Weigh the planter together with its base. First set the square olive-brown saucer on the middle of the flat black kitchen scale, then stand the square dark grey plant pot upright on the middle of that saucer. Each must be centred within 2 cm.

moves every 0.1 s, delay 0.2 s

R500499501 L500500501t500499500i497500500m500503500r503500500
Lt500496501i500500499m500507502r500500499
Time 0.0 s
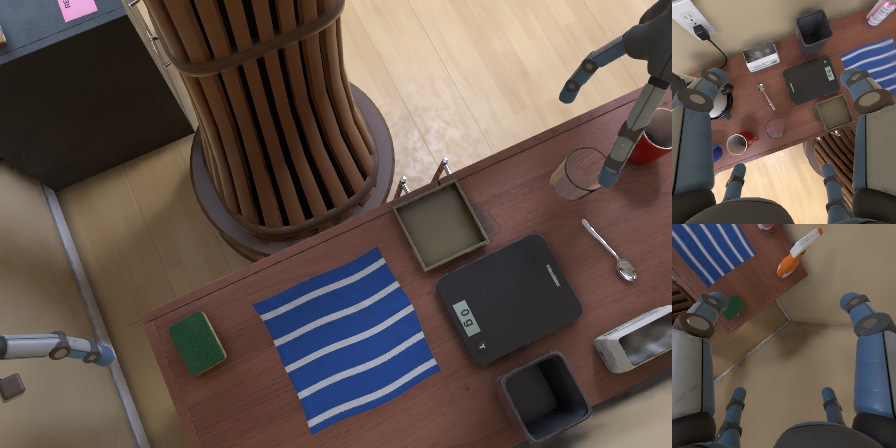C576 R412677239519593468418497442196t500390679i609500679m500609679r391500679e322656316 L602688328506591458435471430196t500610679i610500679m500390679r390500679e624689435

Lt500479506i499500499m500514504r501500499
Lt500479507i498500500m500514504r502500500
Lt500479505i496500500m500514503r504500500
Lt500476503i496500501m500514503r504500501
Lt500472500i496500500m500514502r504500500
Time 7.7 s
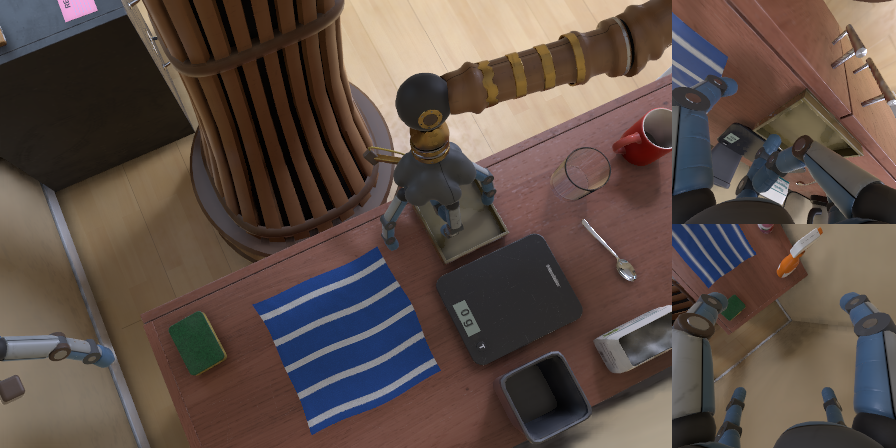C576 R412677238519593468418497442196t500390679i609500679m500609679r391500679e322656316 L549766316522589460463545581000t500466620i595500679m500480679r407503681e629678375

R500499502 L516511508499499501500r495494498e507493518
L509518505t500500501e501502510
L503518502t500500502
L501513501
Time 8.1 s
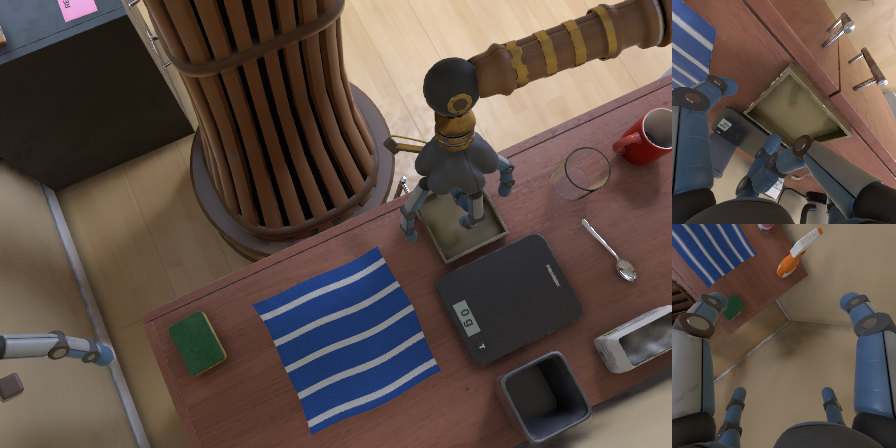C576 R412676239519593468418497442196t500390679i609500679m500609679r391500679e322656316 L557765320520589459461546580000t500466620i595500679m500480679r407502679e635671384

R500499502 L500508501r499500500
L500504502
hold
hold
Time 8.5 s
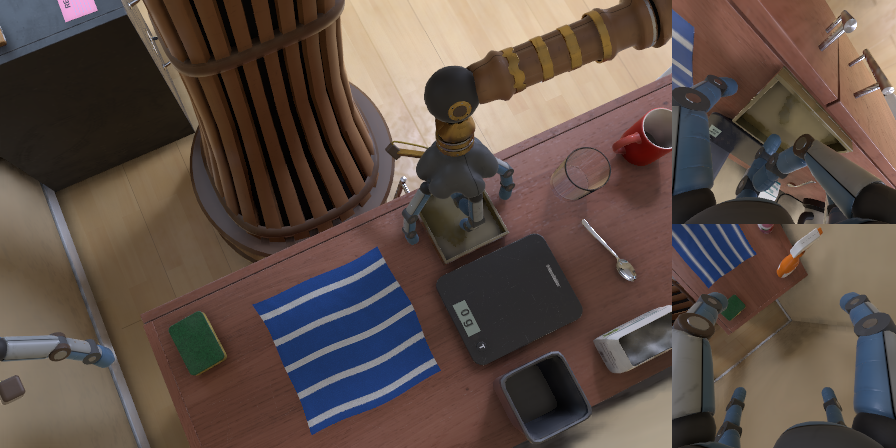C576 R412677238519593468418497442196t500390679i609500679m500609679r391500679e322656316 L557771320520589459461546580000t500465622i595500679m500480679r406500679e634674386

hold
Lt500500501i488500501r512500501
Lt500501500i486500502r514500502
Lt500500499i487500501r513500501
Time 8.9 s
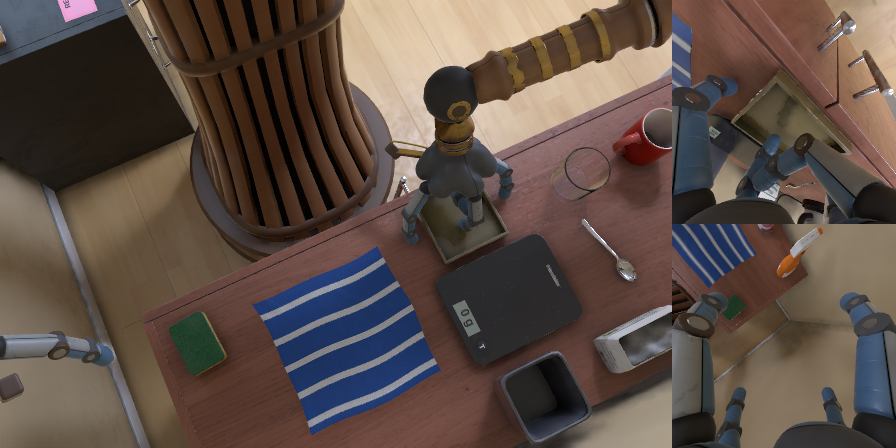C576 R412677239519593468418497442196t500390679i609500679m500609679r391500679e322656316 L557771320520589459461546580000t500466622i595500679m500480679r405500679e634674386

Li487500501r513500501
Li487500500r513500500
Li487500500r513500500
Li487500499r513500499
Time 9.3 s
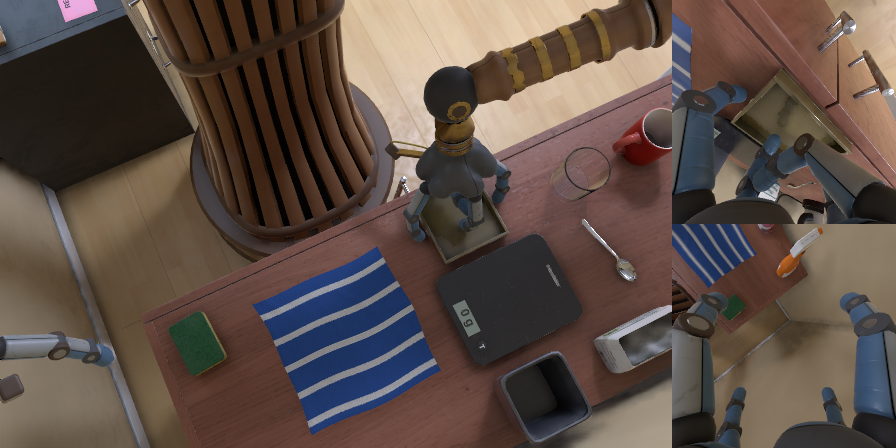C576 R412677239519593468418497442196t500390679i609500679m500609679r391500679e322656316 L557771320520589459461546580000t500466621i579500680m500480679r421500680e634674386

Lt500500502i487500499r513500499
Lt500500501
hold
Lt500500499
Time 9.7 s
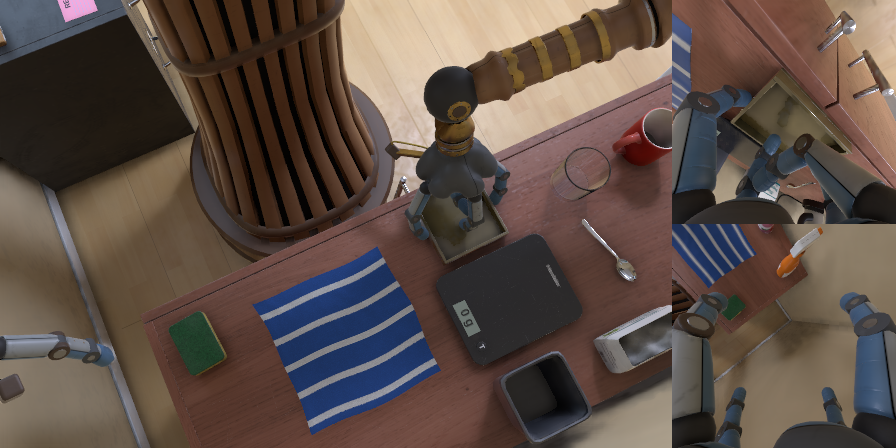C576 R412677239519593468418497442196t500390679i609500679m500609679r391500679e322656316 L557771320520589459461546580000t500466622i573500680m500480679r426500680e634674386

hold
L501498501
L501487499
L502475497e506484495
L506468491500501500500
L510466484
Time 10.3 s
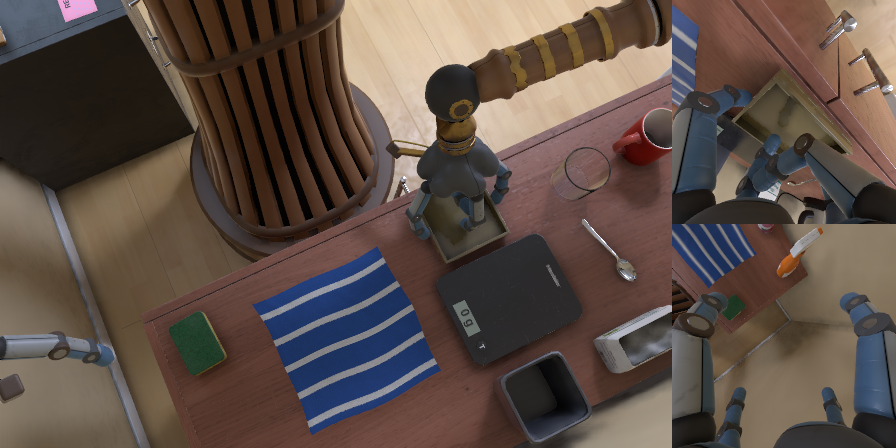C576 R412677239519593468418497442196t500390679i609500679m500609679r391500679e322656316 L557767319520589459461545580000t500466622i573501680m500480679r426501680e634673386

L516471473
L520480465500501500500e505474489
L522489461e504476487
L523496460e502482488
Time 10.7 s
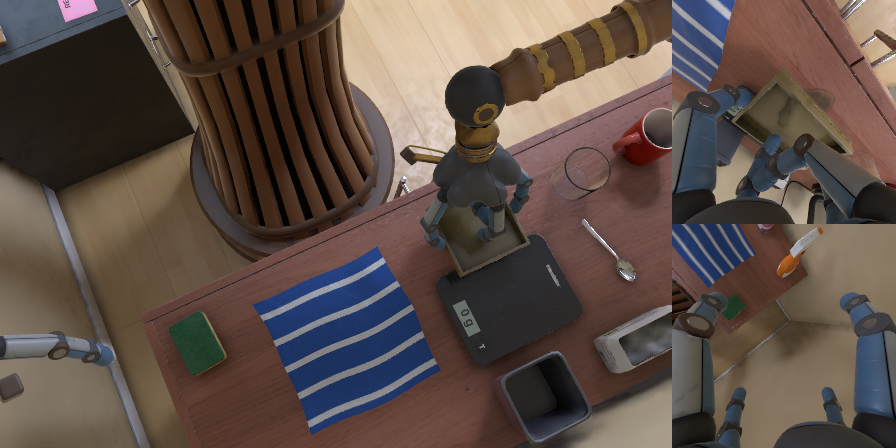C576 R412677239519593468418497442196t500390679i609500679m500609679r391500679e322656316 L563755310519589459462545581000t500465621i573501680m500480679r426501680e638663383

L522500462499501500500e500488489
L519503466e499492489
L517507472499501500500e498496490
L514510478
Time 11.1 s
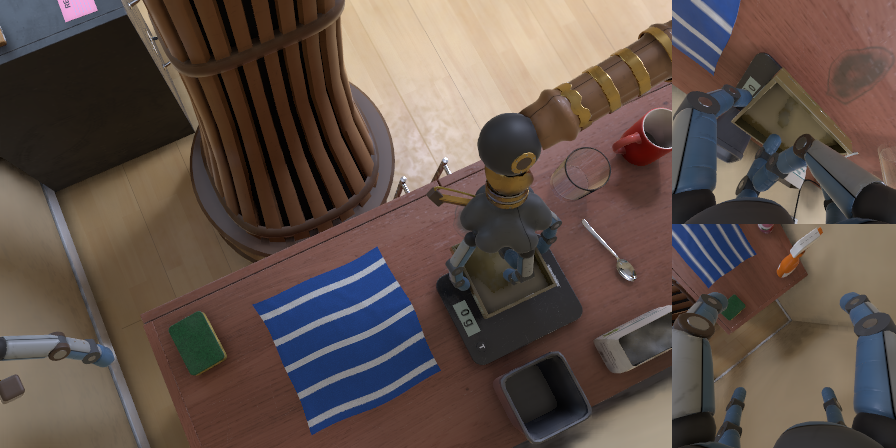C576 R412677238519593468418497442196t500390679i609500679m500609679r391500679e322656316 L572754292519589459463545581000t500466622i573501680m500480679r426501680e638654378

L509513486
L505513492
L503507497
hold
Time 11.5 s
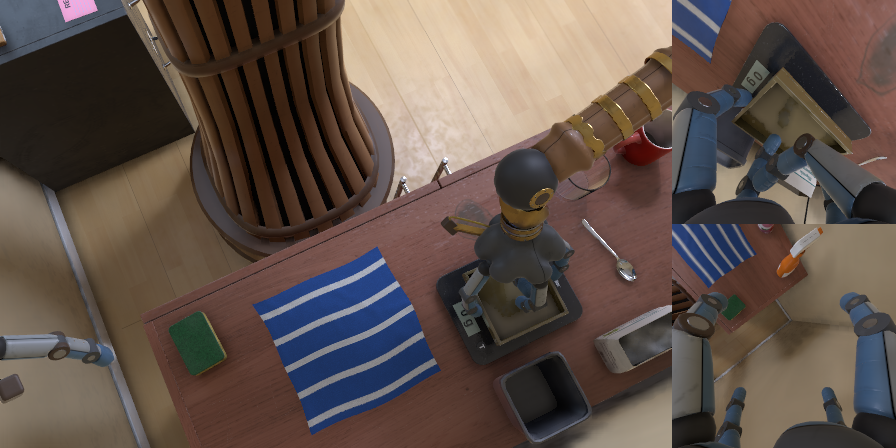C576 R412677239519593468418497442196t500390679i609500679m500609679r391500679e322656317 L577759283519589459463545581000t500465622i573501680m500480679r426501680e637655374

L500499502
hold
L500500502
L500505501
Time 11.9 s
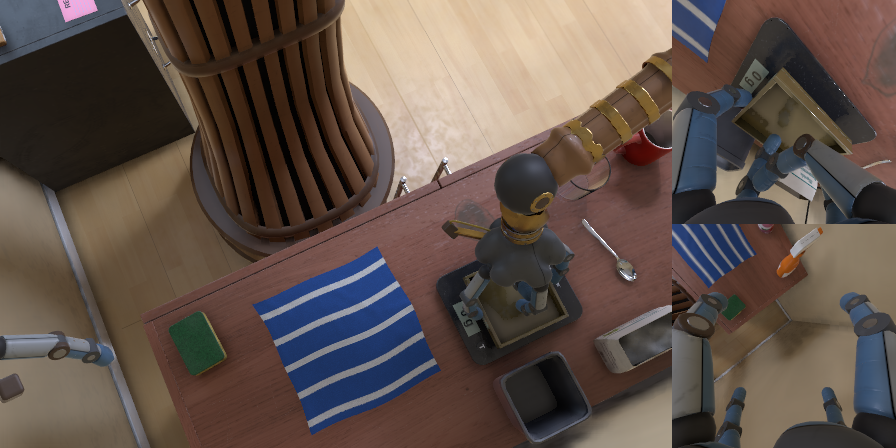C576 R412677239519593468418497442196t500390679i609500679m500609679r391500679e322656317 L577760282519589459463545581000t500466622i573501680m500480679r426501680e637656374

L500511501
L500512501e497507497
L501509502e498503497
L501506502
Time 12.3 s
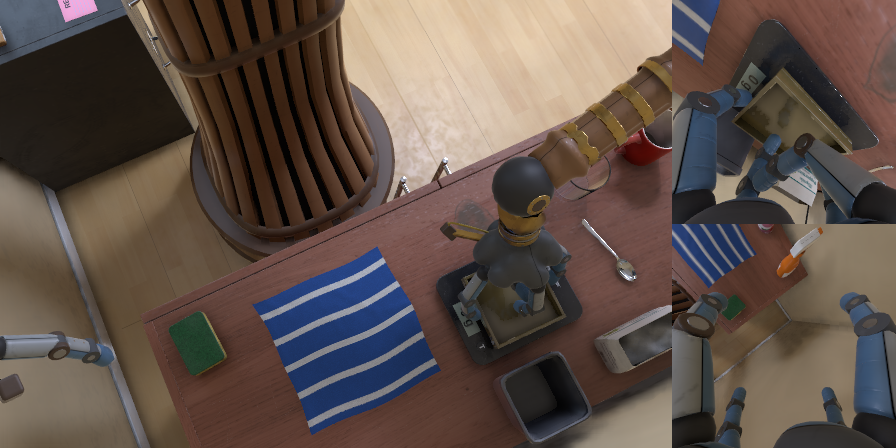C576 R412677239519593468418497442196t500390679i609500679m500609679r391500679e322656317 L577764282519589459463545581000t500465622i573501680m500480679r426501680e636658374

L500504502
hold
L500500501
hold
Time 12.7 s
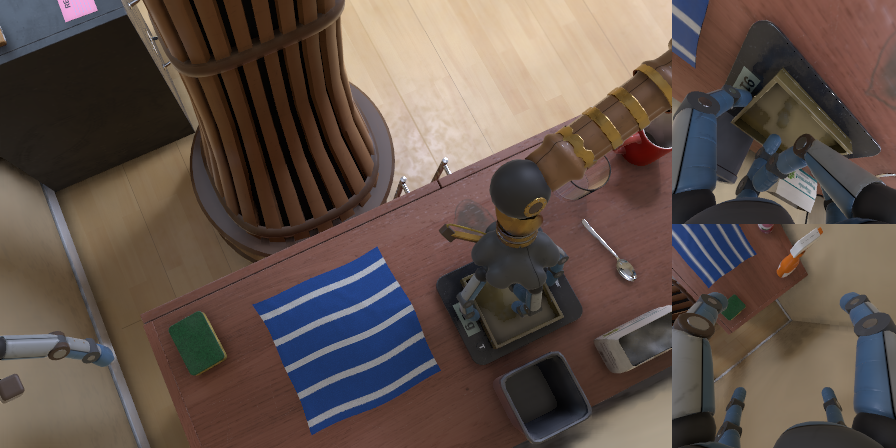C576 R412677239519593468418497442196t500390679i609500679m500609679r391500679e322656317 L578767282519589459463546581000t500465622i573500680m500480679r426500680e636660373

hold
Lt500500502i512500500r488500500
Lt500500501i513500499r487500499
Lt500500499i513500499r487500499
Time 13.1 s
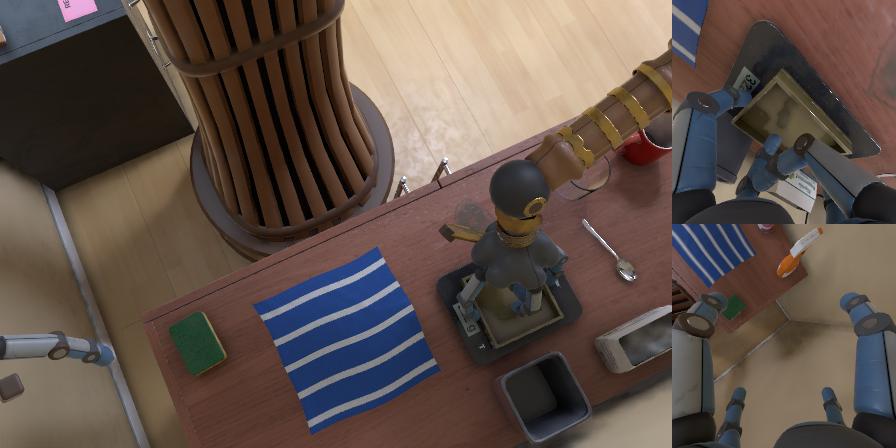C576 R412677239519593468418497442196t500390679i609500679m500609679r391500679e322656317 L577767282519589459463545581000t500466622i573500680m500480679r426500680e636660373

Lt500500499i513500498r487500498
Li509500499r491500499
Li507500500r493500500
Lr497500500
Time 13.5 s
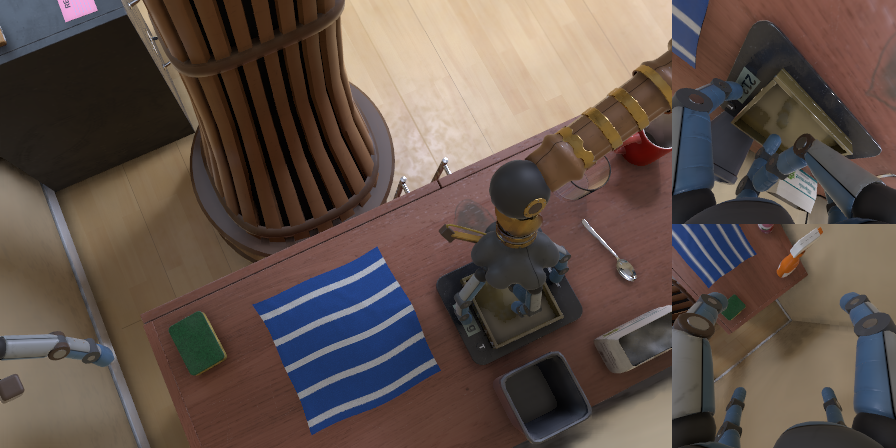C576 R412677239519593468418497442196t500390679i609500679m500609679r391500679e322656317 L577767282519589459463545581000t500465622i590500679m500480679r410500679e636660373

Lt500500501i502500500
hold
Lt500500499
Lt500500499
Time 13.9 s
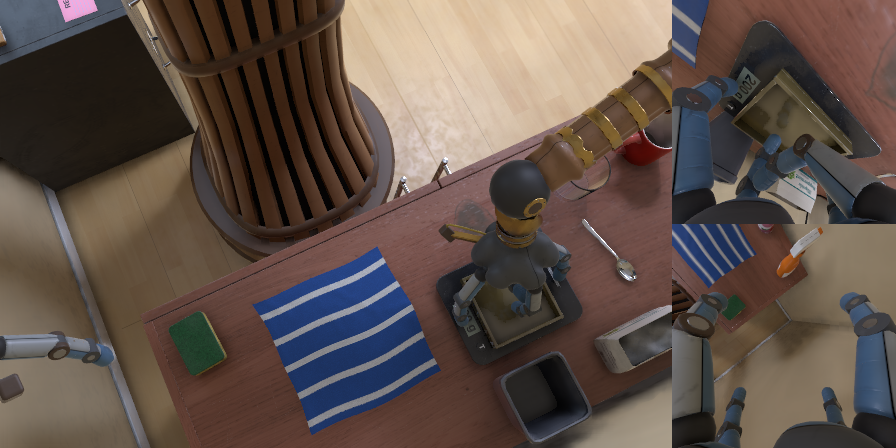C576 R412677239519593468418497442196t500390679i609500679m500609679r391500679e322656317 L577767282519589459463545581000t500466623i595500679m500480679r405500679e636660373

hold
L500498501
L501488501
L501475500t500500502
L501465499t500500501e506475498
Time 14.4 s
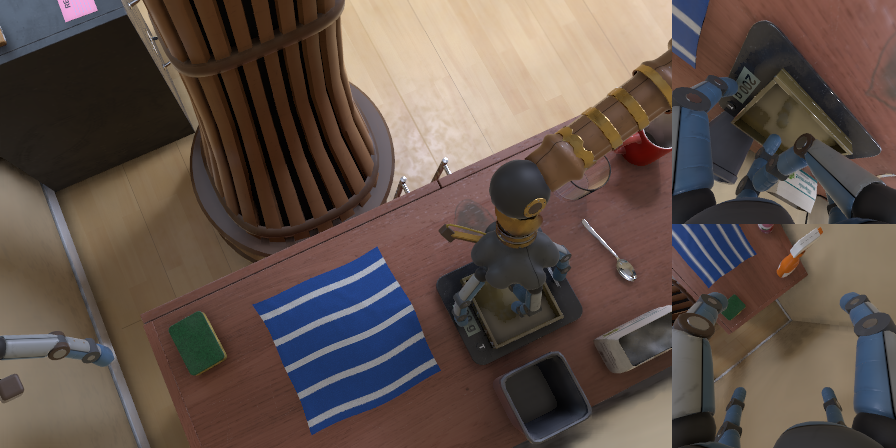C576 R412677239519593468418497442196t500390679i609500679m500609679r391500679e322656317 L577766282519589459463545581000t500465622i595500679m500480679r405500679e636660373

L501460499t500500499e506472498
L501456496499500500500e505471498
L501455491e503469494
L502460481499500499500
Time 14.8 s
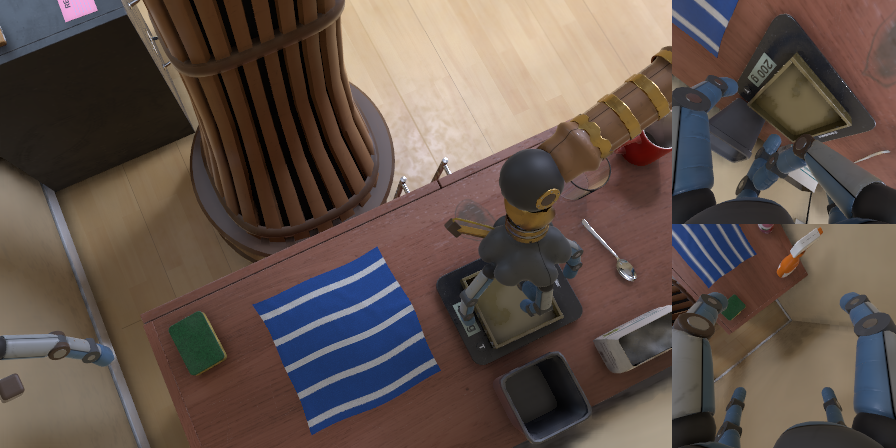C576 R412677239519593468418497442196t500390679i609500679m500609679r391500679e322656317 L578753281519589458463546581000t500465622i595500679m500480679r405500679e638651374

L504467470499500499500
L505479461499500499500t500500502e492487475
L506490457498500499500t500500501e490493473
L505497457e489500474
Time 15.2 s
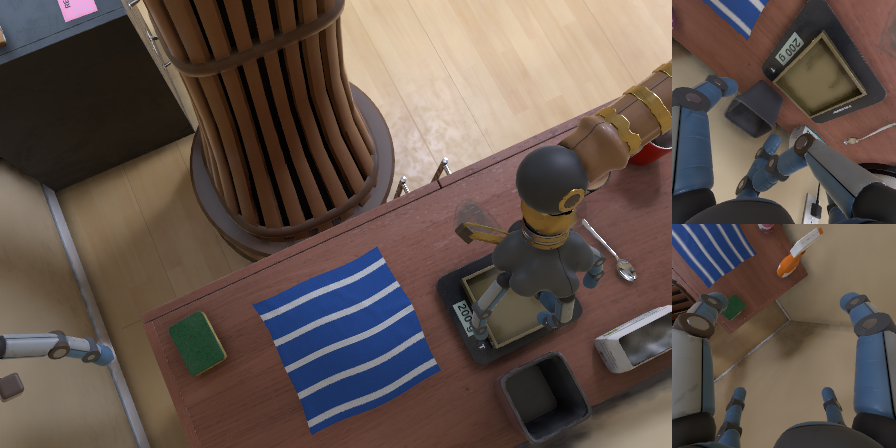C576 R412677239519593468418497442196t500390679i609500679m500609679r391500679e322656317 L578735273519588457464547580000t500465621i595500679m500480679r405500679e638640369

L505500461t500500499e490504478
L504504468498500500500e489506479
L504506474
L503509481
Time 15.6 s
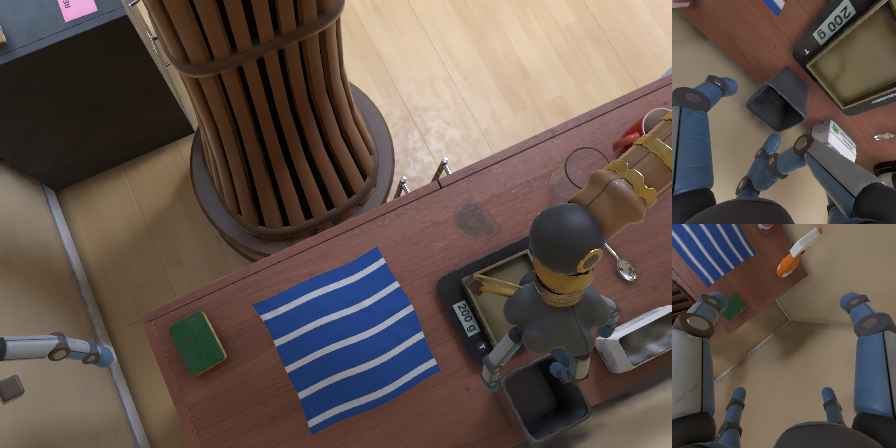C576 R412677238519593468418497442196t500390679i609500679m500609679r391500679e322656317 L581733254520588456464548580000t500465622i595500679m500480679r405500679e633638358

L502510488t500500502
L501507495t500500501
Lt500500499
hold
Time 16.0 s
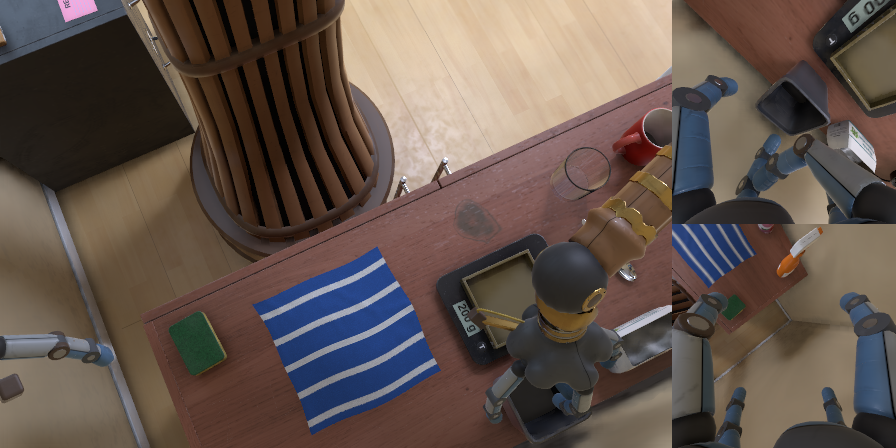C576 R412677239519593468418497442196t500390679i609500679m500609679r391500679e322656317 L582737244520587455464549579000t500465622i595500679m500480679r405500679e630641352

hold
L502509499
L504518496
L504522496500499500500t500500502e494513493
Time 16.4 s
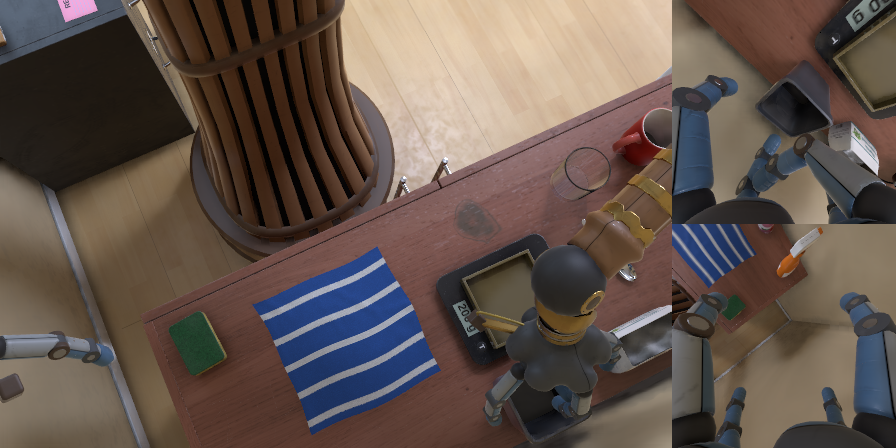C576 R412677239519593468418497442196t500390679i609500679m500609679r391500679e322656317 L582737244520587455464550579000t500465621i595500679m500480679r405500679e630642352

R501499501 L503522498t500500501e494511493
L502519500
L501515501t500500499
L501511502
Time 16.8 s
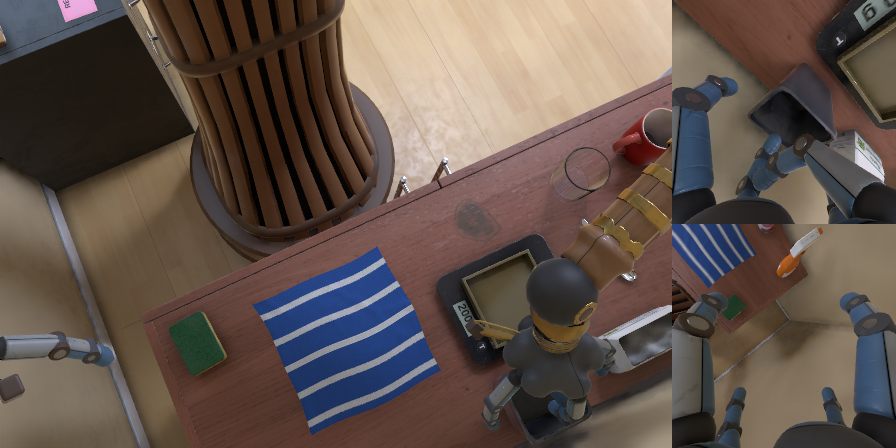C576 R412677238519593468418497442196t500390679i609500679m500609679r391500679e322656317 L583747242521587455464549579000t500465623i595500679m500480679r405500679e628647350

L501507501
L500504501
Lt500500502
Lt500500501
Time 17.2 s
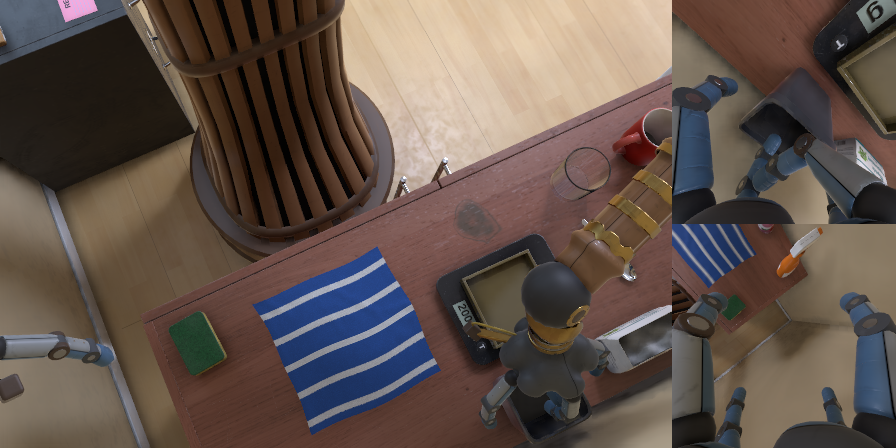C576 R412677239519593468418497442196t500390679i609500679m500609679r391500679e322656317 L583752241521587455464550579000t500465622i595500679m500480679r405500679e627651350

Lt500500499
hold
hold
L501499502
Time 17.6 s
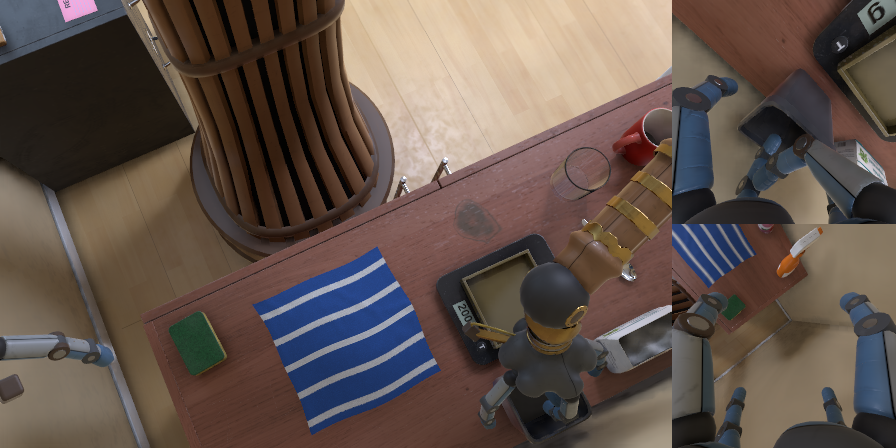C576 R412677239519593468418497442196t500390679i609500679m500609679r391500679e322656317 L583753241521587455464550579000t500465622i595500679m500480679r405500679e627652350

hold
L501499501t500500502
Lt500500501
hold
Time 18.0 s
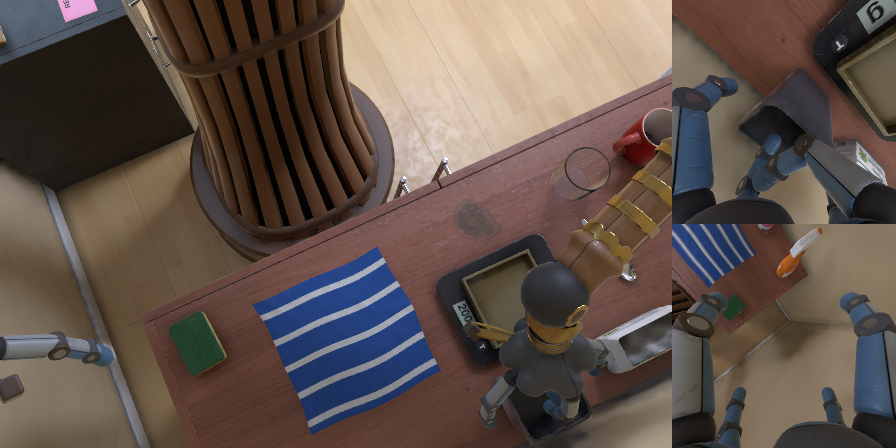C576 R412677239519593468418497442196t500390679i609500679m500609679r391500679e322656317 L583753242521587455464550579000t500465622i595500679m500480679r405500679e627652350

Lt500500499
Li486500502r514500502
hold
Li486500501r514500501
Lt500500502i487500501r514500501
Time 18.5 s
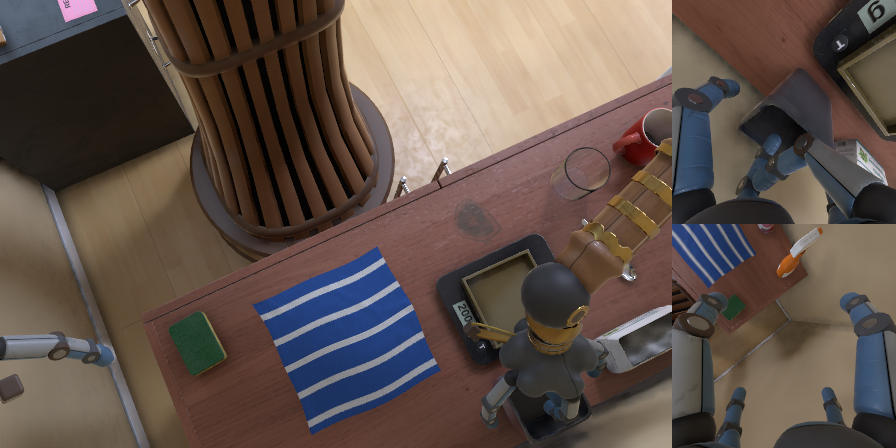C576 R412677239519593468418497442196t500390679i609500679m500609679r391500679e322656317 L583752241521587455464550579000t500465622i588500680m500480679r412500680e627652350

Lt500500501i487500500r513500500
Lt500500499i487500500r513500500
Li487500499r513500499
Li487500499r513500499
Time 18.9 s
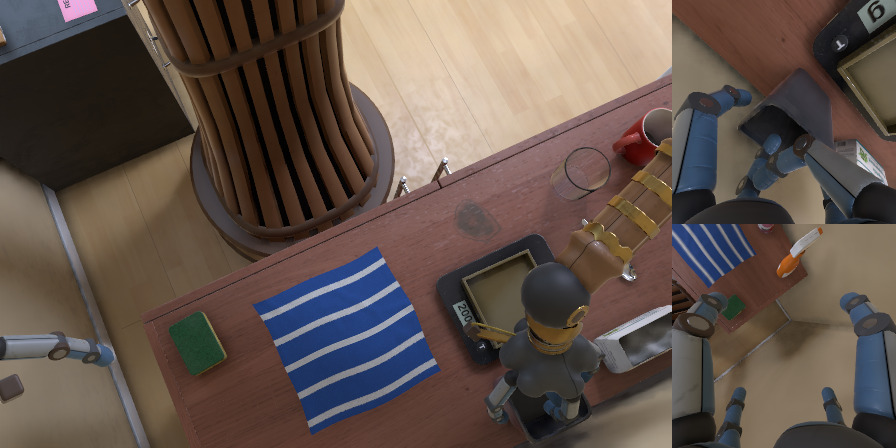C576 R412677239519593468418497442196t500390679i609500679m500609679r391500679e322656317 L583752241521587455464550579000t500465623i571500681m500480679r429500681e627652350

Li487500498r513500498
Li487500498r513500498
Lt500500502
Lt500500501
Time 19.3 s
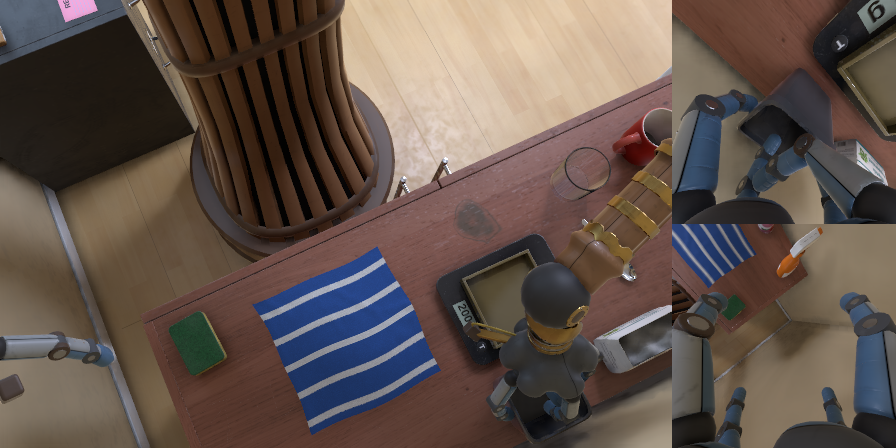C576 R412677239519593468418497442196t500390679i609500679m500609679r391500679e322656317 L583753241521587455464550579000t500465621i563500680m500480679r437500680e627652350

hold
L500492503t500500499
L500481504e503489501
L500469508e505480502
L499462515e508476507
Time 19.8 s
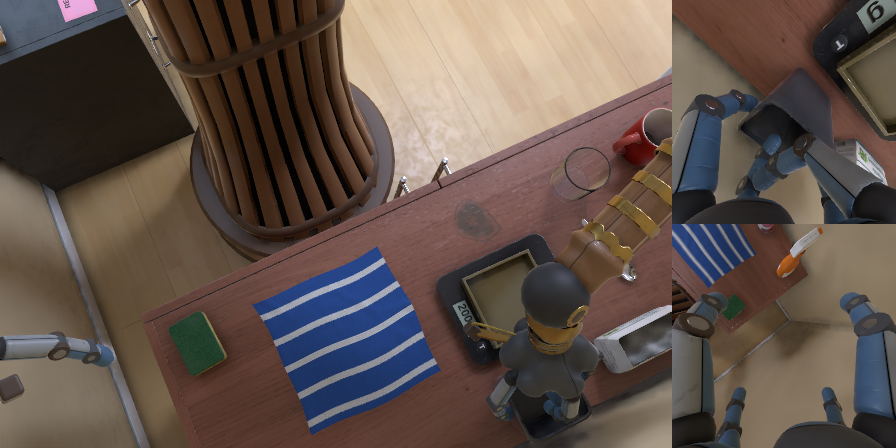C576 R412677238519593468418497442196t500390679i609500679m500609679r391500679e322656317 L583752242521587455464550579000t500465622i563501680m500480679r437501680e628651351

L497464524e510479513
L495471534e512483519
L495481543e513488524
L495490547500501500500e512493526
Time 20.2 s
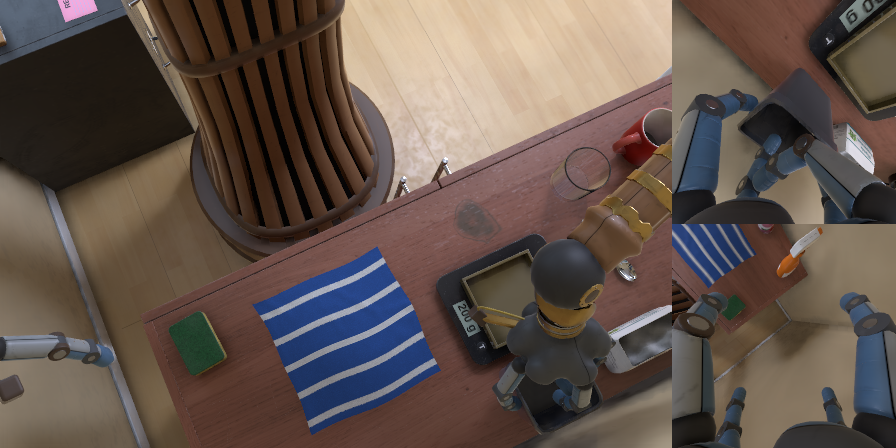C576 R412677238519593468418497442196t500390679i609500679m500609679r391500679e322656317 L582738248521587455464550579000t500465622i563501680m500480679r438501680e632642355

L494498546e511499526
L495502543e508502522
L495504538e506504519
L496507532e504505515
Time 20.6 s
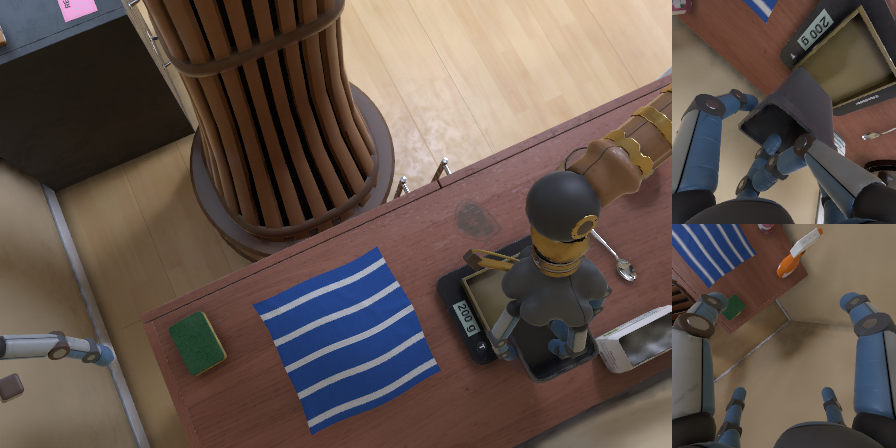C576 R412677239519593468418497442196t500390679i609500679m500609679r391500679e322656317 L580733267520586454465550579000t500465622i563501680m500480679r437501680e637639367

L496510525
L498512518
L499509510
L500503505
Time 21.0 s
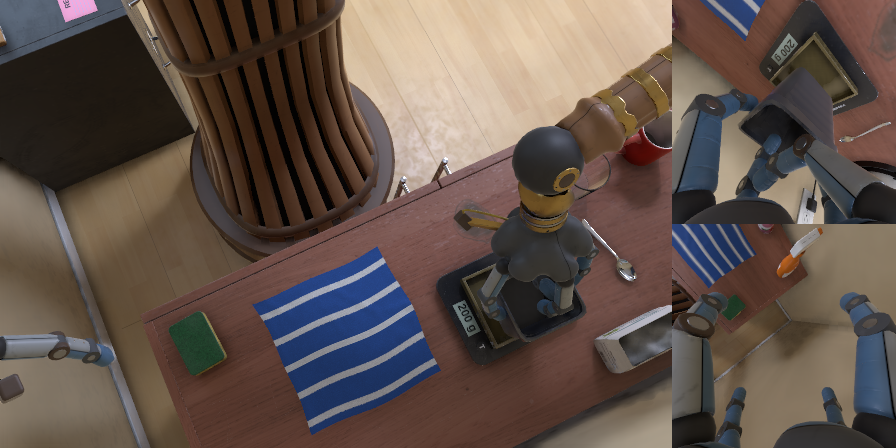C576 R412677239519593468418497442196t500390679i609500679m500609679r391500679e322656317 L578736280520587454465550579000t500465622i563501680m500480679r437501680e640641375

hold
hold
hold
L500504501500501500500
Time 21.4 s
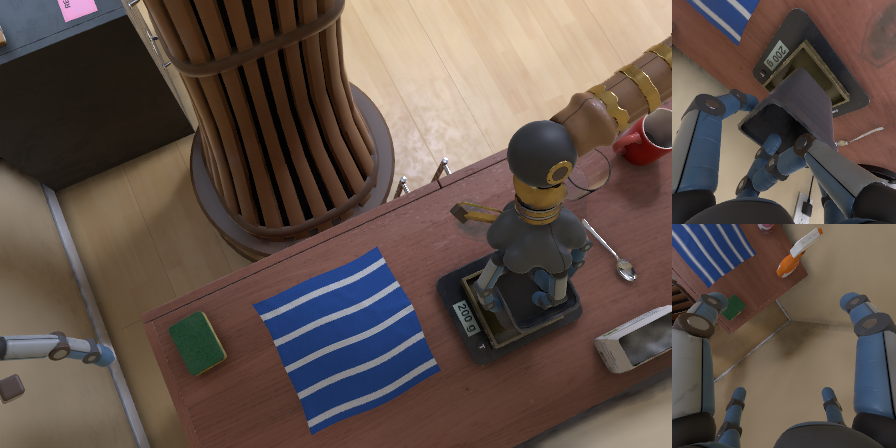C576 R412677239519593468418497442196t500390679i609500679m500609679r391500679e322656317 L578739283520587454464550579000t500465622i563501680m500480679r437501680e640644376

L500510501
L500511501e498507497
L500509501e498506497
L500508502e498506498
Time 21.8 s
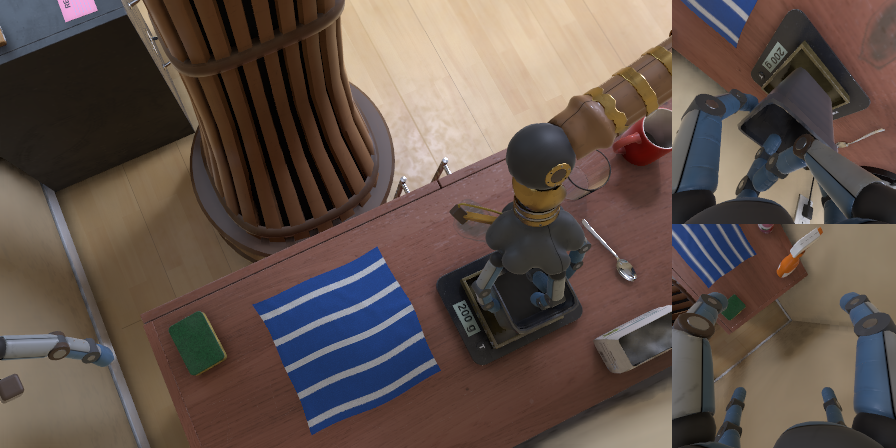C576 R412677239519593468418497442196t500390679i609500679m500609679r391500679e322656317 L578741283520587455465550579000t500465622i563501680m500480679r437501680e640645376

L500506502e498505498
L500504502e498504498
L500502502e498503498
Le499502498
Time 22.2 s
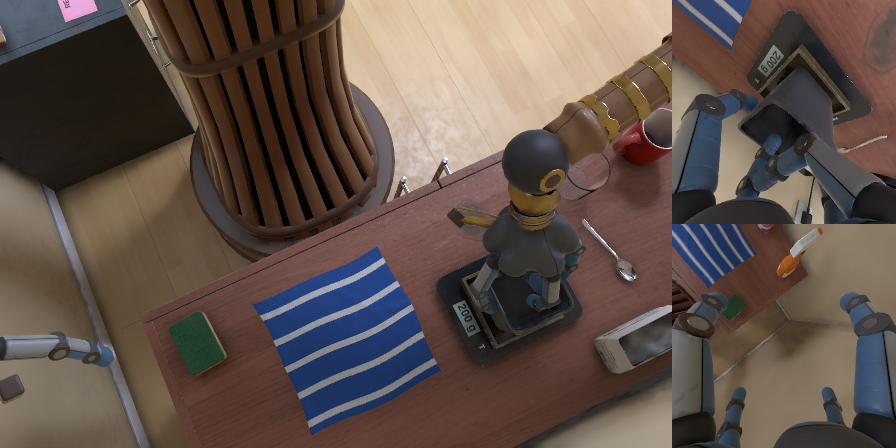C576 R412677239519593468418497442196t500390679i609500679m500609679r391500679e322656317 L578746282520587454465550579000t500465622i563501680m500480679r437501680e639648376

hold
L500499501
hold
hold
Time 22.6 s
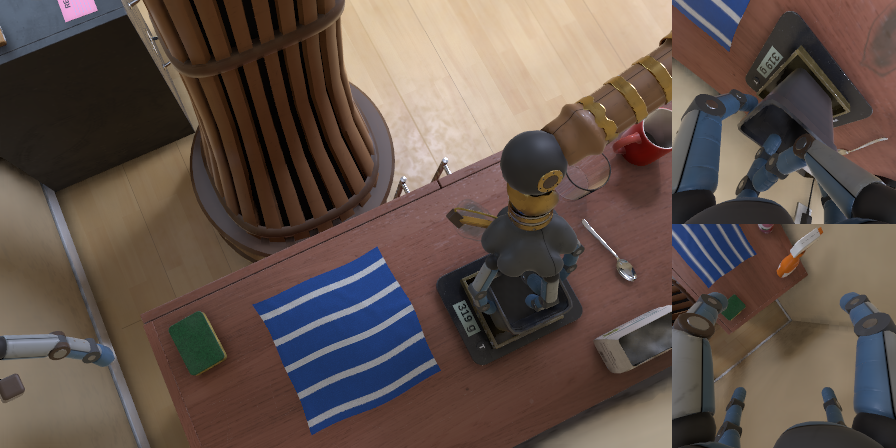C576 R412677239519593468418497442196t500390679i609500679m500609679r391500679e322656316 L577747283520587454465550579000t500465622i563501680m500480679r437501680e639649376

hold
Li513500500r487500500
hold
Li513500500r487500500
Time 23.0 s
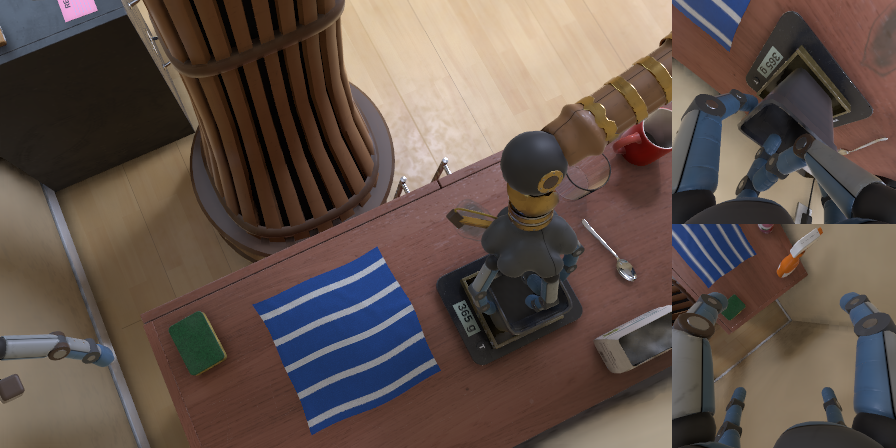C576 R412677239519593468418497442196t500390679i609500679m500609679r391500679e322656316 L577747282520587454465550579000t500465622i563501680m500480679r437501680e639649376

L501500502i511500499r488500499
Li506500499r493499499
Li503499499r497499499
L500500501t500500501
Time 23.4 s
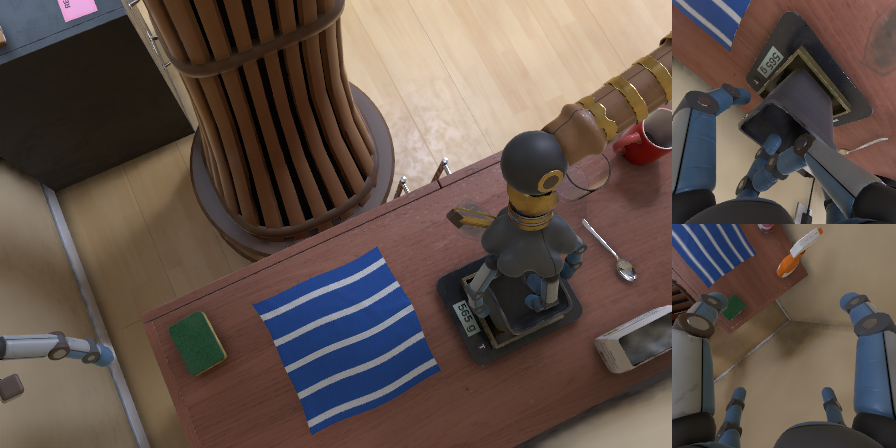C576 R412677239519593468418497442196t500390679i609500679m500609679r391500679e322656316 L577747282520587454465550579000t500465622i577501680m500480679r423501680e639649376

hold
Lt500500499
Lt500500499
hold
